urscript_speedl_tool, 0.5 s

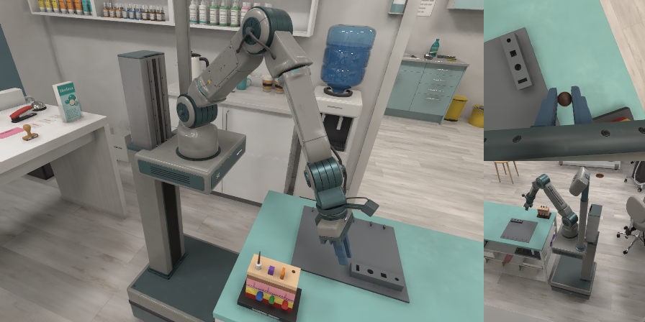R 278 519 448, 35 90 -25, -57 0 -82, 19. Base. Camera 666, 2 50 86, 100 -5 0

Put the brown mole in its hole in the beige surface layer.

speedl(in_tool([-0.119, 0.133, -0.093, -0.01, -0.02, 0.01]), a=5)
rq_move(231)
set_base([0.000, 0.000, 0.000])
